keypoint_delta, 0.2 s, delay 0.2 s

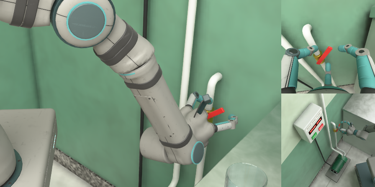R 239 667 960, 63 21 75, 45 68 -57, 75, tips 0 -47 179, 41 24 178, -41 24 179. Camera 1431, 1 53 85, 100 -2 0

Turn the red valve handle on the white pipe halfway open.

R465500458503502497499496502t500501500i500500500m499500500
